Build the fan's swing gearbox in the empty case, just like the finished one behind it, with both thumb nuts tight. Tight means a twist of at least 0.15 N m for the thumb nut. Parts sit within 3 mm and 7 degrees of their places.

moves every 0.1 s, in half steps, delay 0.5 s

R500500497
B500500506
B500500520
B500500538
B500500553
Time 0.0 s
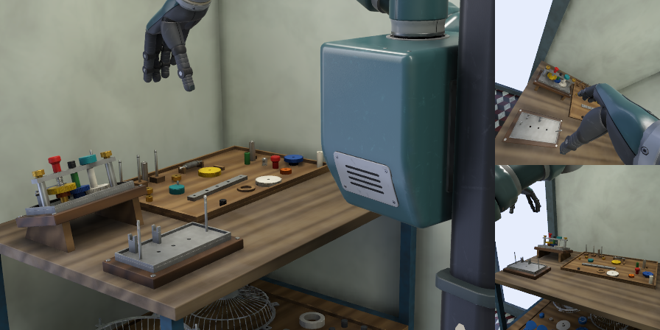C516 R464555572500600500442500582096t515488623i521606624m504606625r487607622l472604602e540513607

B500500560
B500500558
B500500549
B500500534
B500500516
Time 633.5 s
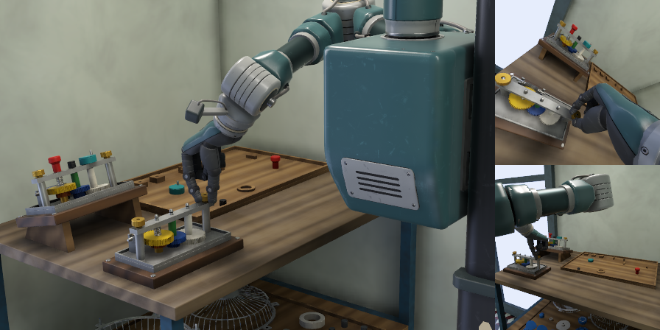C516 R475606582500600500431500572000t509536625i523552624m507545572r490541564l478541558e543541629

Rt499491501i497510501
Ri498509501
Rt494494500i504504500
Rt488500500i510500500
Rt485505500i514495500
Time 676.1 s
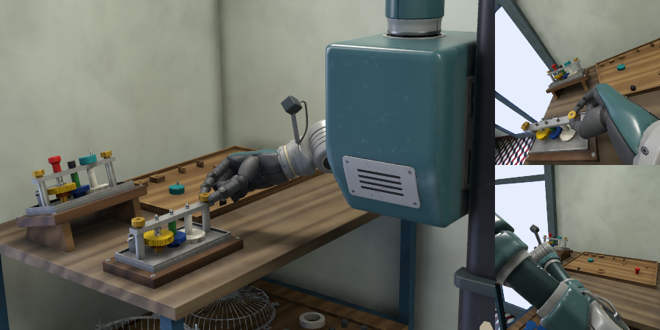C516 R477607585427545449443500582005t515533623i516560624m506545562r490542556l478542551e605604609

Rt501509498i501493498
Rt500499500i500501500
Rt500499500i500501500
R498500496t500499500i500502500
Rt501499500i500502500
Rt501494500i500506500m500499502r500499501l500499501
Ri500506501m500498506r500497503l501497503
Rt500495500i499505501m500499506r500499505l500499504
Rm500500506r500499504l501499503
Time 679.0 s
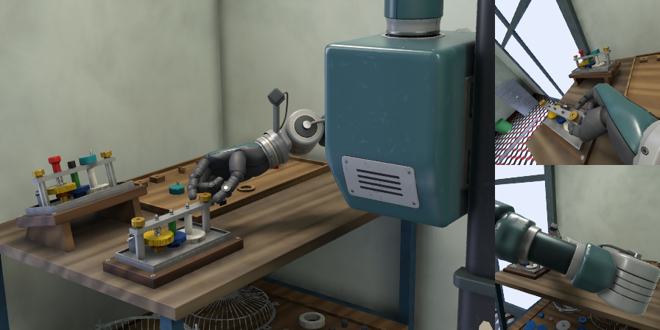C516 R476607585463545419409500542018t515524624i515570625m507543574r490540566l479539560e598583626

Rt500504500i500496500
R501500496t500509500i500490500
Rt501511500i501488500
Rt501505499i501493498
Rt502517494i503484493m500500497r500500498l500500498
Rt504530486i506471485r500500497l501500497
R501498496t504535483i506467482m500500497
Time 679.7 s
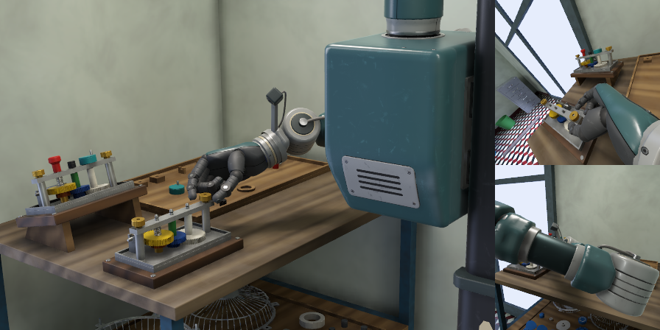C516 R476607585465545418408500539015t515526624i515568625m507543574r490540566l479539560e597583626

Rt505535483i507467483m500500497r500500497l501501497
Rt505534484m500500497r500500497
Rt504530486i505470485m500500497l500500498
Rt505534484i507467483m500500497r500500497l500500498
Rm500500497l500500498
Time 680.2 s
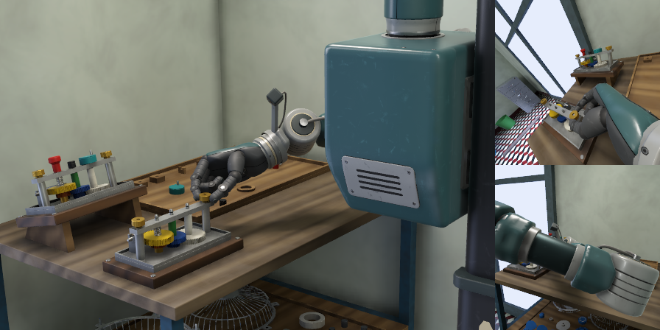C516 R476607584465545418408500539006t515532623i516561624m507544572r490540564l479539557e597584626

Rm500500497r500501497l500501498
Rm500500497l500501498
hold
hold
Rm500501498r500501499l500501499
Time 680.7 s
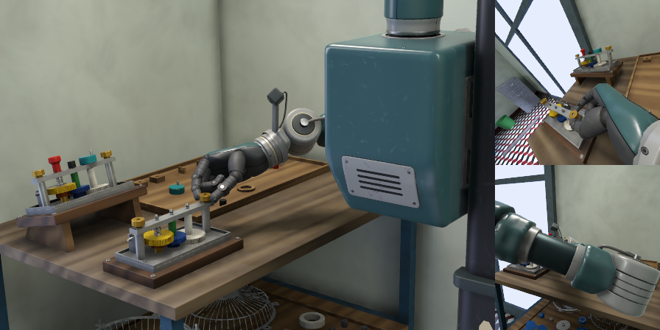C516 R476607585465545418408500540005t515533623i516561624m507544567r490540560l479540554e597583626

hold
hold
Rr500501499
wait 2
R500500494500504500500
R501500496500510500500
R501500496500514500500e510480504
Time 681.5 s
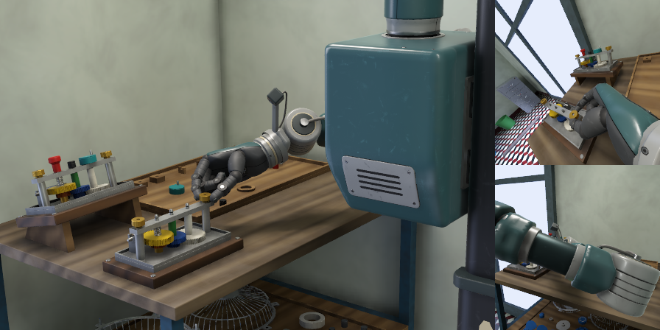C516 R476607585465545418408500540005t515533623i516561624m507545562r490542556l478542551e597583626

R502498494500514500500
R502498494500516500500t505530486i506470485r499501499
R502498491501518501500t506533484i507466482
R502500491501518501500t507533484e515516489
R501500493500518500500
R500500494500514500500
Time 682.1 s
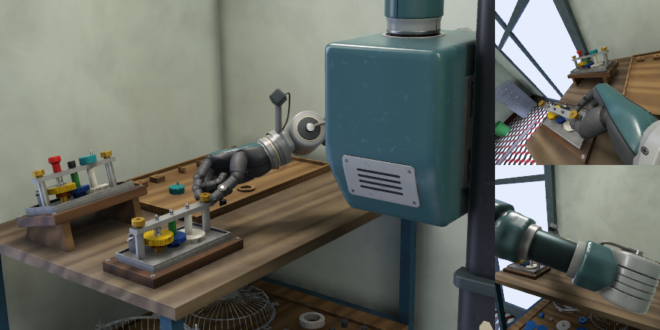C516 R476607585459545421411500546005t514533623i516561625m507545562r490542556l478542551e598581626

R501500496500510500500
R501498496500506500500
R500498497500506500500
R500500497500506500500
R501498499501506501500
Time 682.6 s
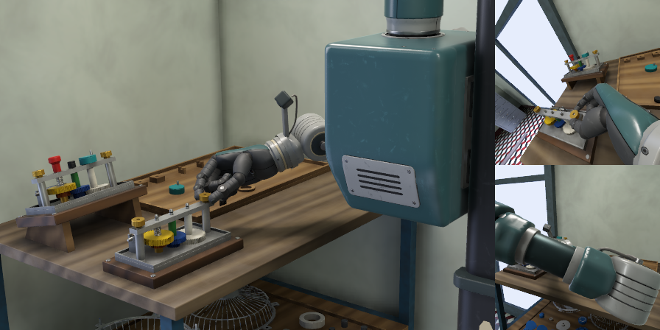C516 R476607584447545428420500559005t514533623i516562625m507545562r490543556l478542551e601584624

R500498497501508501500
R501498499500512500500e506516490
hold
hold
hold
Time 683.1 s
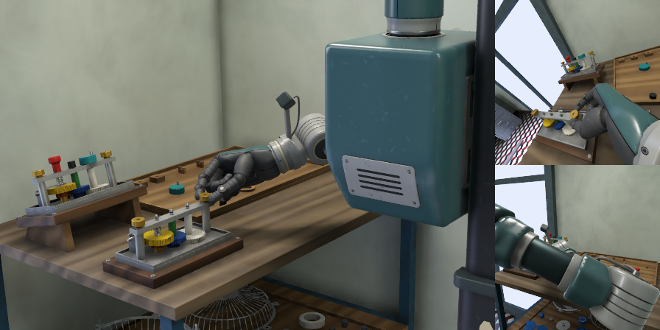C516 R477607584443545431423500564005t514534623i516562625m507545562r490543556l478542551e603588621

R501500499500508500500t509535482i508463479
R503500497501512501500
R503500497501514501500t509536482
R503498497500516500500e507540468
R503498497500518500500
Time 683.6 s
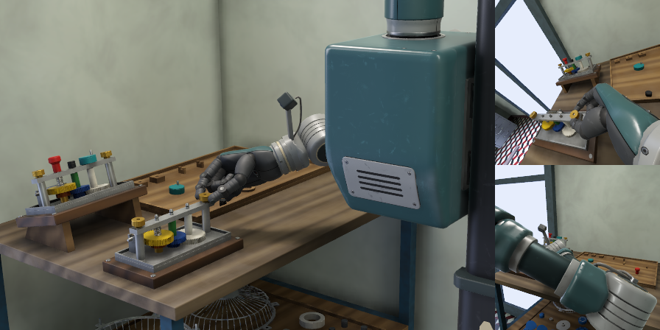C516 R477607584439545434427500568005t513534623i516562625m507545562r490543556l478542551e604591620

R500500497500496500500e501482511
hold
hold
hold
hold
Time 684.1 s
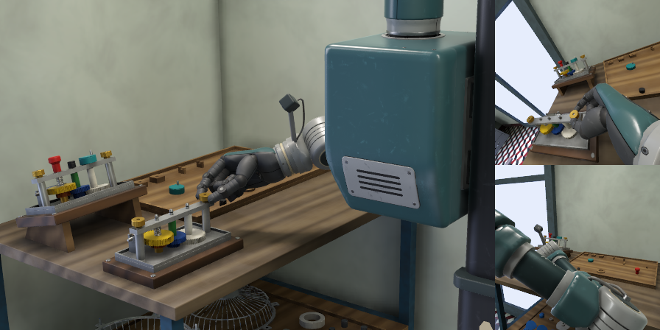C516 R477607584432545442435500576004t514534623i515561625m507545562r490543556l478542551e605598615

R498500496500500500500
hold
Rt508533483i507468483
Rt505522488i505474484
Ri505476485
hold
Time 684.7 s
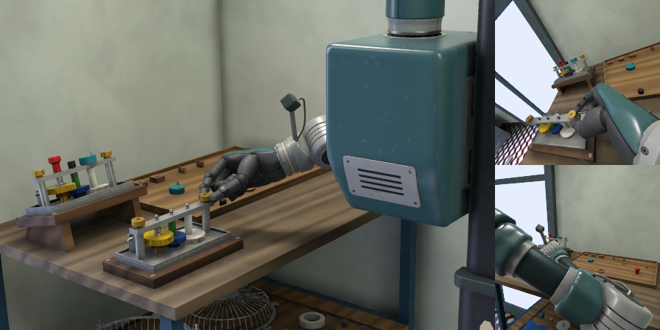C516 R477607585434545440432500574003t514534623i516560624m507545562r490543556l478542551e605595616

Ri505476484
Rt506510497i503485492m500500502r500499502l500500501
Rt504482508i498517506m499499506r501497503l500500503
Rt503450509i496548506m499497508r501498508l501498504
R491494484t504442506i496557503m499498508r500498508l501498507
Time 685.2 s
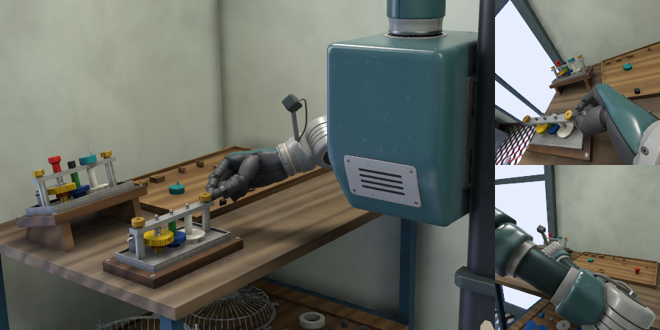C516 R478608586434546440433500574000t512550617i518547621m507545562r489543555l478542551e606595616

Rt504451500i499545497m500500506r500500507l501498506
Rt501475496m500501504
hold
Rt500496499
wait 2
R501494499
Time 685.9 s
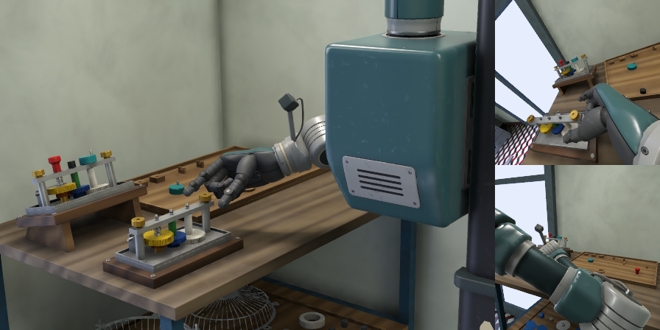C516 R476607584435545439432500573059t514497625i514600625m506543572r490540564l479540558e604596616

R504488501500498500500
R509482505503502497500
R510482509502508491500
R508480515503514484500
R503480518504518480500
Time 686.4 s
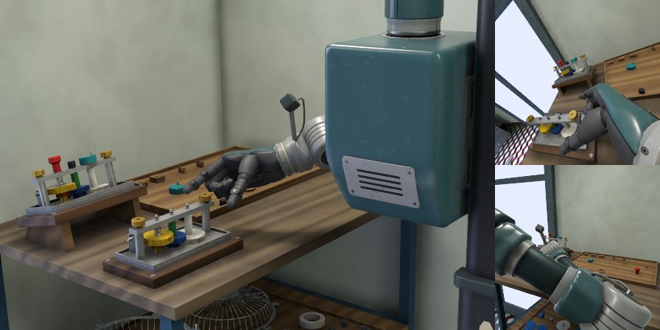C516 R477607585434545440432500574070t515487623i515601625m506543574r490541566l479539560e605595616

R498480517504520477500
R497482519506520476500
R498482517504520477500
R497482519504520477500
R497486521506520476500
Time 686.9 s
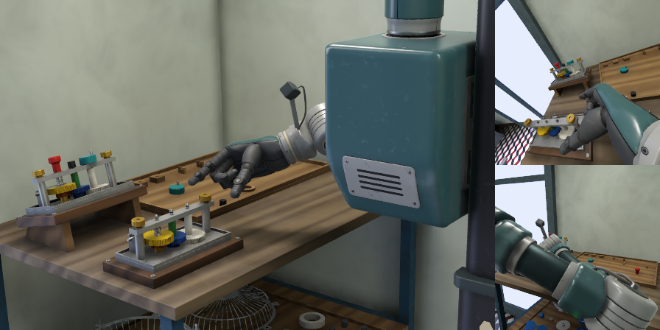C516 R479603588434550444437503577070t515487623i515601625m506543574r490541566l479539560e605591618

R497490521506520476500
R497492521504520477500
R497492524504520477500
R497496524507520477500
R499500523507520477500
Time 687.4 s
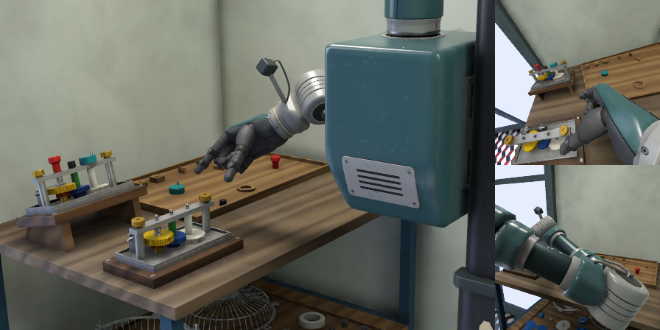C516 R479599594437566458454512588070t515487623i515601625m506543574r490541566l479539560e593592623

R498504520506520476500e451482510
R498504520504520477500e454470513
R497504521504520477500e458462514
R499504523506520476500e460460512
R497504521506520476500e461460511
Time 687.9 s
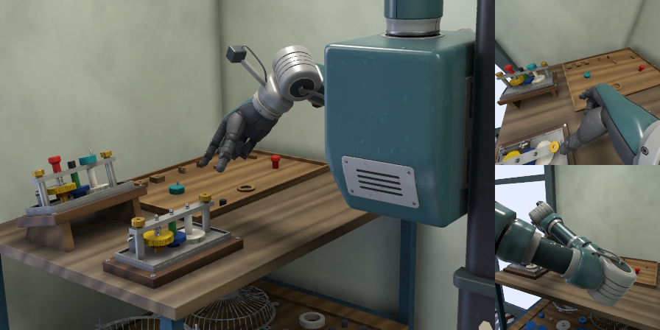C516 R479598602447580473475516595070t515487623i515601625m506543574r490541566l479539560e577591626

R497504521504520477500e461462508
R498506520504520477500e465448512
R498508520504520477500e468430515
R499508523504520477500e471422512
R499506523504520477500e468424506
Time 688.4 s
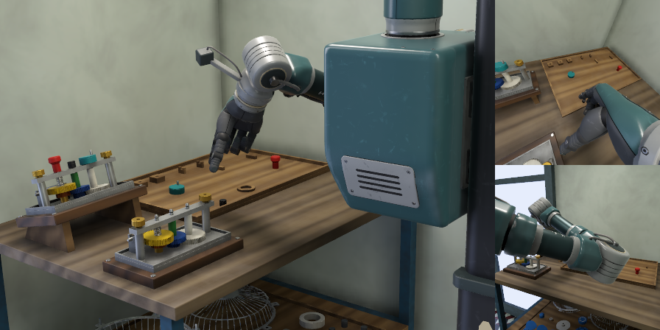C516 R479599609462591485497515599070t515487623i515601625m506543574r490541566l479539560e564583629

R499506523507520477500e465430501
R499506526506520476500e464438495
R499504526503518481500e471454493
R500504521503512487500
R503508518501506493500e493486499
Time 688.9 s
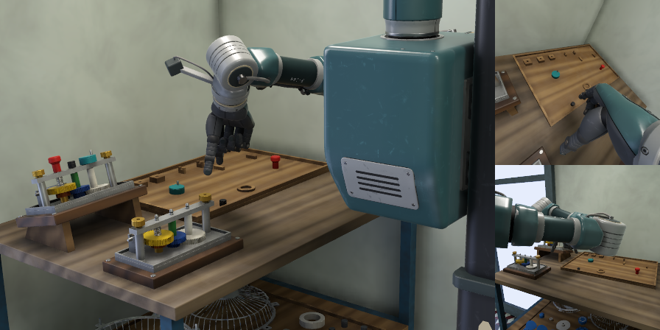C516 R479602616481598494518510598070t515487623i515601625m506543574r490541566l479539560e555567632

R503510518
R503514518e506490502
R500520516
R499522513e501494501
R501526508
